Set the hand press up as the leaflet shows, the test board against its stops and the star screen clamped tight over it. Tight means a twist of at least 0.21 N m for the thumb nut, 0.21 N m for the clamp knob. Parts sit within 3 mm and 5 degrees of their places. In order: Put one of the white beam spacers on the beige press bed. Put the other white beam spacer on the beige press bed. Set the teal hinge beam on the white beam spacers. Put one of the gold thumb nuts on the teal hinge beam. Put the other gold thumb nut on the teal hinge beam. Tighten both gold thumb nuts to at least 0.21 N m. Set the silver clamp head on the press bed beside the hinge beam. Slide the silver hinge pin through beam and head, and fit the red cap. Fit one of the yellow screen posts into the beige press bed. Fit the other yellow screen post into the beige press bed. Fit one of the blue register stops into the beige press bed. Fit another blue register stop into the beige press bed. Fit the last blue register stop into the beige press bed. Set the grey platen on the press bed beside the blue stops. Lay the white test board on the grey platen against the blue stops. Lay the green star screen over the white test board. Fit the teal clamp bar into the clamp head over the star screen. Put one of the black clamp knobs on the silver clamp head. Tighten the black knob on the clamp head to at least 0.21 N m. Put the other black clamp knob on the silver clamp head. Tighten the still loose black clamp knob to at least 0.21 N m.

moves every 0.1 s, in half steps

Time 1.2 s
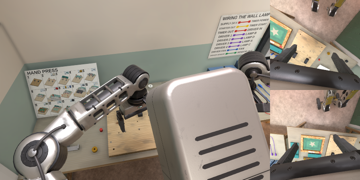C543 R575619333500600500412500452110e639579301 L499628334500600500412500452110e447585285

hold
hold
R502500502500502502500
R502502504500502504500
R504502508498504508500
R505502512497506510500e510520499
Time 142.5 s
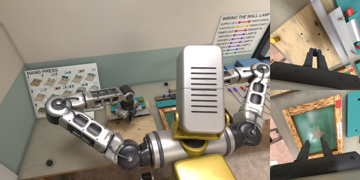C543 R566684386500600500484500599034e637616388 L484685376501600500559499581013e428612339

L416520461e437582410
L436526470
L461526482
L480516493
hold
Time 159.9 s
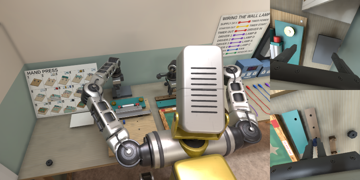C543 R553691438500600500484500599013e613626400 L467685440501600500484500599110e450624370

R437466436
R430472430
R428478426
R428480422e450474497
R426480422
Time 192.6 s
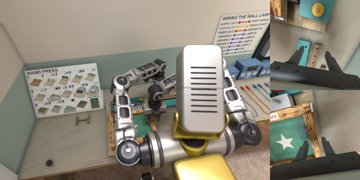C543 R522684377499600502598500519042e587608394 L533686432500600500484500599062e480624383

R564484473520482505508e549452481 L584516465e550496505
R576502470522478505500e553462483 L582518464
R570510472520480505500 L566524472
R553510477514486505500 L543526480
R533506486508492502500 L523520489
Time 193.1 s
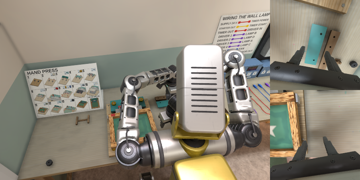C543 R539684370492598518594501535050e600599390 L550692424500600500484500599062e492625384

R514502495 L508510496
hold
hold
L498516500
L498532500
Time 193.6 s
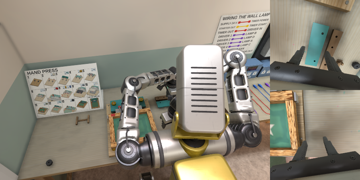C543 R540684369492598519593501536050e601598390 L551695424500600500484500599062e492627384

L498538500
L498534500
L500522500
L500510500
L500504500
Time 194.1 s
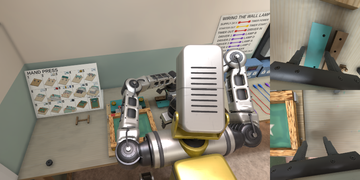C543 R540684369492598519593501536050e601598390 L551701424500600500484500599062e492631385

hold
hold
L500500500500500500477
hold
hold
hold
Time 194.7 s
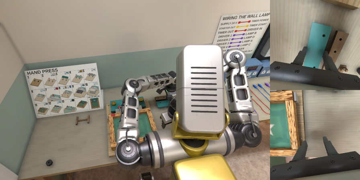C543 R540684369492598519593501536050e601598390 L550701424500600500484500599050e492631385

L500492500
L500482502
L494462500e492474496
L482438495e480458493
L463426488e455450487
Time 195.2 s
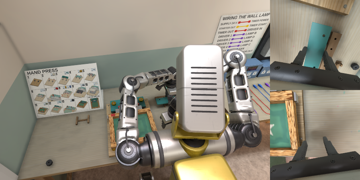C543 R540685369492598519593501536050e601598390 L548691423500600500484500599050e490626384

L441430477e431450482
L426442470
L416452467
L410462467
L406470467e410478461
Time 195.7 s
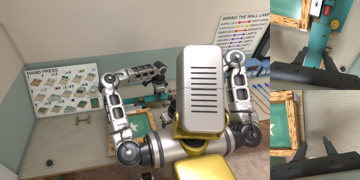C543 R540684369492598519593501536050e601598390 L526678415501600500484500599050e468615377

L404476465e412482455
L404480463e413488449
L404484465e417496445
L404486467e421502442
L406492467e427508440
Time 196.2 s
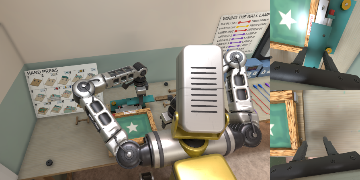C543 R540685369492598519593501536050e601599390 L500673405501600500484500599050e445613363

L410502469e433512440
L425514474e449518451
L453524483e468518470
L478522491e483512485
L492512498
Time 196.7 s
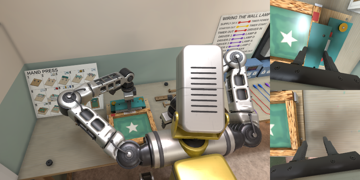C543 R540684369492598519593501536050e601598390 L486678400500600500484500599050e433617352

hold
hold
hold
L500506498
L500512496500498498500
L500514496
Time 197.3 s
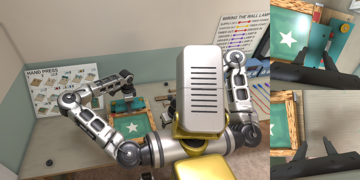C543 R540684369492598519593501536050e601598390 L486680400501600500483500599050e433618352

L498512498
L498514498
L500514498
L500508500
hold
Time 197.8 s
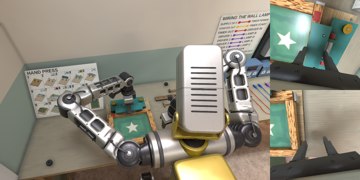C543 R540684369492598519593501536050e601598390 L486683400501600500483500599050e432620352

hold
L500514500
L500528500
L500524500
L502512500500500500515
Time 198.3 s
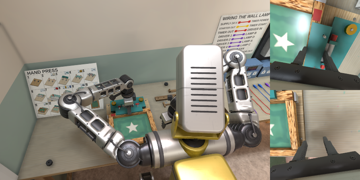C543 R540684369492598519593501536050e601598390 L486687400501600500483500599050e432621353

L502504500500500500509
hold
hold
R502500504 L498496500
R506502528502498500500 L500478500
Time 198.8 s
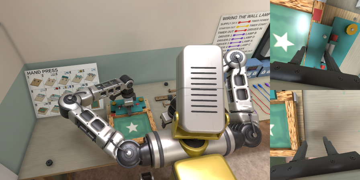C543 R540685370492598519593501536050e601599390 L486687400501600500483501599059e432622353

R511504557 L496460498500498500500
R516504579504496502500 L475452483500490500500e484480465
R517506591506494502500 L446456461500482500500
R517508597508494502500e550522505 L425472444500472500500
R516508601508494502500e542520502 L413492437500466500492
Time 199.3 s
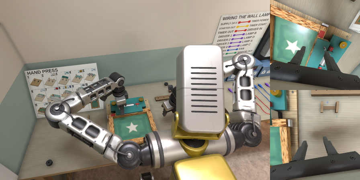C543 R544686394489597523592500540050e614604392 L473677390501600501467500594059e425620340

R518508605506494502500 L407504435500462502500
R520508607506496502500 L405510435498462502500
R520508607508496502500 L407514437498462500500
R516508605508494502500 L407516437498462500500
R514506605508494502500e510522507 L407516437500462502500
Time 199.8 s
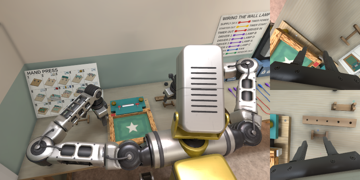C543 R549689423486595527589500545050e623612393 L448680373502600501436500577051e416634312

R514506605508494502500e502520508 L409516435500462502500
R512504603508494502500e499524510 L409518435498462502500
R512506603506494504500e495528512 L407518437498462502500
R512506601506494504500 L409518437498462500500
R515508599508494502500 L411516435498462500500e526534433
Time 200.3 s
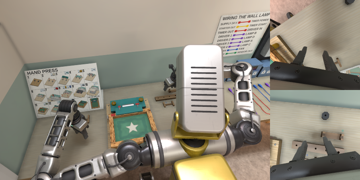C543 R553691451482593532587500550050e622620396 L424684355502600501413501550051e420651288

R515512597508494504500 L411516435498462502500e526512433
R515518591506494504500 L411516437498462502500e523490439
R510520571 L409520437498462502500e523476443
R503518546504498500500 L407524435500462502500e520476457
R499510522 L407526435500464502500e518490467
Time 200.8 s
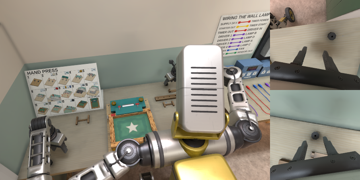C543 R556696470479592534585499553050e617629400 L400690338501600501401501516051e426649273

L415526439500466502500e513502479
L434526454500476502500e509502486
L456524469500488502500e504502494
L479514487
L494506498
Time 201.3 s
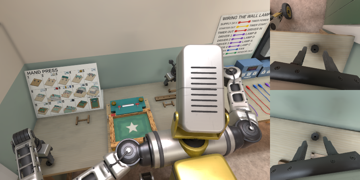C543 R556695470479591535585499553050e616629400 L387695329500600501400500501051e429649270

hold
L500500500
hold
R498500500500504502500
R498502502500508502500
R496502504500508500500
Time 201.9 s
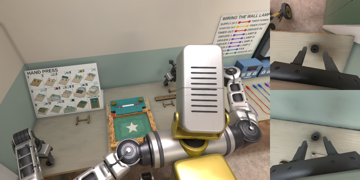C543 R556696470479591536587500550050e616629400 L387695329500600501400500502051e429649270

R496502504500508500500
R498502502500508500500
R498500502500510500500
R496500500500510500500 L500508506498506500500
R496502500500508500500 L499518510498512500500
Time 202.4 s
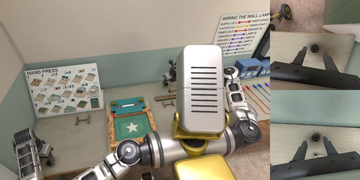C543 R555696471483591537591500542050e614629401 L387696330500600500400500505051e428649270

R498502502500508500500 L500534508500510500500
R498502502500510500500 L500542502
R498504504500510500500 L500532500
R498508506500512500500 L500514502500500500466
R500518508500518500500
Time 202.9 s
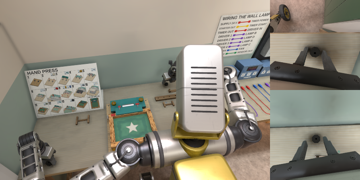C543 R554698472486591539594500533050e611629401 L387704330500600500400500508029e428649271

R499524510500522500500
R499524510500520500500
R500518508500516500500
R502512506500510500500
R500506504
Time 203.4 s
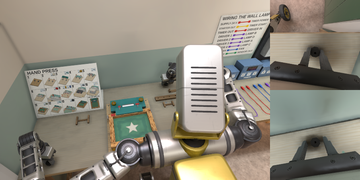C543 R554703474492591540598500519050e606631402 L387704330500600500400500508027e428649271

R500504502
hold
hold
R500500500500500500467
hold
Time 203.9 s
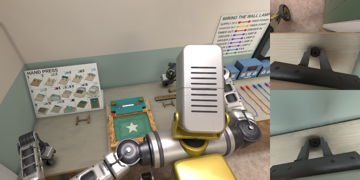C543 R554703474492591540598500519027e606632402 L387704330500600500400500508027e428649271

hold
hold
R500498500
R500488500 L500490502
R496476496500498500500 L506478504500498500500
R481464475500492500500 L525468519500490500500
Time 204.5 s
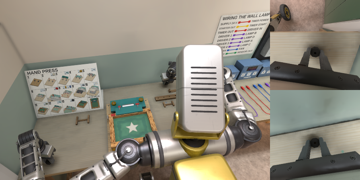C543 R553700473492591540598500520027e606630402 L388700331500600500400500506027e428648271

R463460452500482500500 L548464537500480500500e493504512
R448462435500474500500 L565468552500472500500e489502519
R440466427498468500500 L575472558500468498500e484498527
R438468424498466500500 L577474560500466498500e482494531
R438470422500464500500 L575474562500464500500e480494537
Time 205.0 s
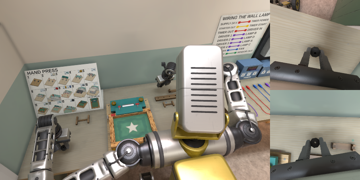C543 R539690455481591536589500546027e609622400 L407692346499600500402499478027e425648276

R438470424500464500500 L577478562500464498500
R438472426498466500500 L579482562500466498500
R438474426498466500500 L577484562500468498500
R440474425500466500500e482480495 L571484558500468500500
R436474422500466502500e476480495 L556486545502476500500
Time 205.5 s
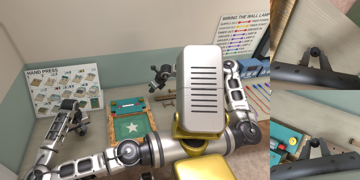C543 R522682434471591528570500572027e606616399 L427687362499600500413499450027e419644291

R434472420500466502500 L538488532502486500500
R434474418498464500500 L519494517
R438474420498464500500 L506498504
R440478423500468500500 L500500500500500498500
R442484427500470500500
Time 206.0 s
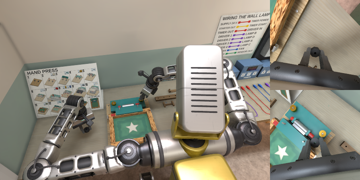C543 R505675412463591517543500590027e597613397 L431686365500600500415500447027e417642296

R455496441500478500500 L498500500
R472504462500488500500
R487504481
hold
hold
hold
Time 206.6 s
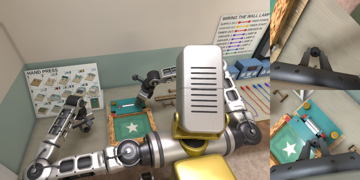C543 R499676405462591514536500593027e591613397 L431686365500600500415500447027e417642296

R500512500
R498522500
R496520500
R498514500
R500512500
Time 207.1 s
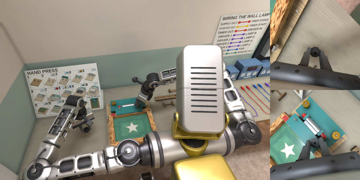C543 R499680405462591514536500593027e590615397 L431686365500600500415500447027e417642296

R500512500
R500508500
hold
hold
hold
R500504502
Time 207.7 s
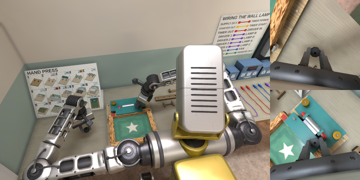C543 R499681405462591514536500593027e590615398 L431686365500600500415500447027e417642296

R500508502
R500508500
R500508500500500502517
hold
R500504500500500500500
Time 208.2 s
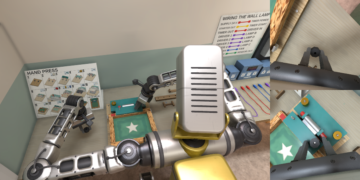C543 R499683405461591514536501593044e590616398 L431686365500600500415500447027e417642296

hold
R500500500500500498500
R500500500498500494500
R500502500495500486500
R500504500491500479500
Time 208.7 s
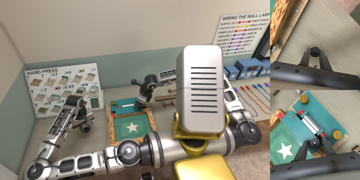C543 R499684405469594512536500593044e588616398 L431686365500600500415500447027e417642296

R502504498489500473500
R502502498490500471500
R502502498490500471500
R502502498489500475500
R502500500491500479500
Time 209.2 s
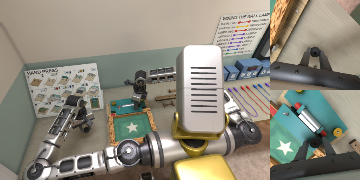C543 R500684405493600502536501593044e575618395 L431686365500600500415500447027e417642296

R500498500495500484500
R500500500497500490500
R500500498498500494500
hold
R500500500
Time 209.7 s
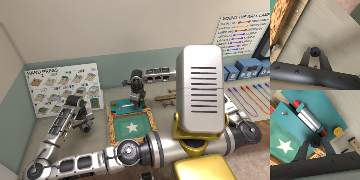C543 R500684405500600500536500593044e570620393 L431686365500600500415500447027e417642296

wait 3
R502500500
R502500500500498502500
R502500502500484502500
R500500500500466500500
R500500500500438500500
